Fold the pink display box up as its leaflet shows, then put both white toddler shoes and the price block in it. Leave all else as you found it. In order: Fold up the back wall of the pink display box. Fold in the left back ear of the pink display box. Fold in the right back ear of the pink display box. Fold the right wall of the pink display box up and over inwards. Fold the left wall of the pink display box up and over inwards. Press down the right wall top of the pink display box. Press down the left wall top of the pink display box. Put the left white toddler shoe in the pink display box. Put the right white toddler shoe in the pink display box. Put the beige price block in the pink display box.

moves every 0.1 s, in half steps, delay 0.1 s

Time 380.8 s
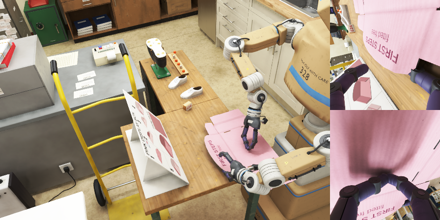C542 R567748455479583449543461419000t500499643i500507646e562666538 L535740428462550578516587452055t500538646i500466647e614681393

L508478500t500494500
L512462500
L521450504
L532444510t500494499
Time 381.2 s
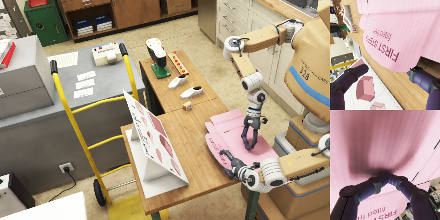C542 R567748455479583449543461419000t500499643i500507646e562666538 L536735429462550578516586452054t500536646i500466647e617679386

L544444516
L551448521
L558456527
L562468535
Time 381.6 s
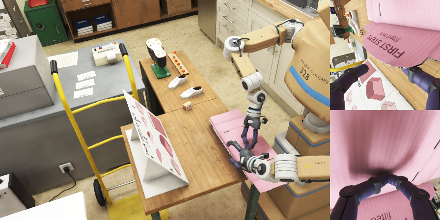C542 R567748455479583449543461419000t500499643i500507646e562666538 L546724432461550577516586452052t500534646i500466647e629682373

L561482539t500497500
L557492542t500499500
L548502540t500501500
L541508533t500502500
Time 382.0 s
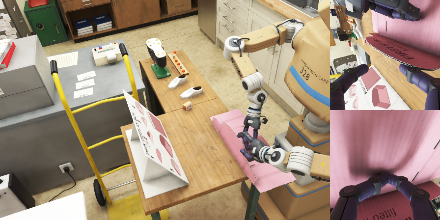C542 R567748455479583449543461419000t500498643i500507646e562666538 L557722440462550577516586452049t500531645i500466647e637687369

L536512526t500503500
L528514517
L518508509t500503501
L504500499
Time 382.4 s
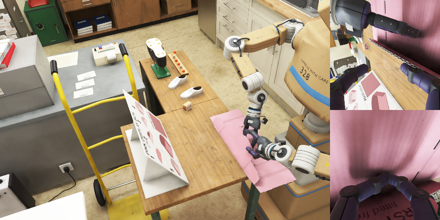C542 R567748455479583449543461419000t500499643i500507646e562666538 L563725443462550578516586452051t500533645i500466647e640690368

L473490477t500503501
L445486456t500503501
R504512501 L432496444t500503500
L438514441
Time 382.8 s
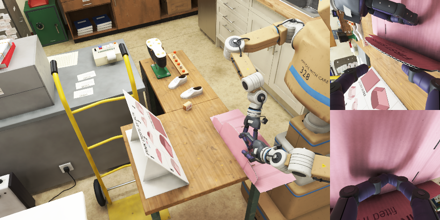C542 R567748455479583449543461419000t500499643i500508646e562666538 L553724436463550578516587452054t500536647i500466647e634686370

L451532434
Ri500461472 L471544432
L503552430t500499500
L534552432
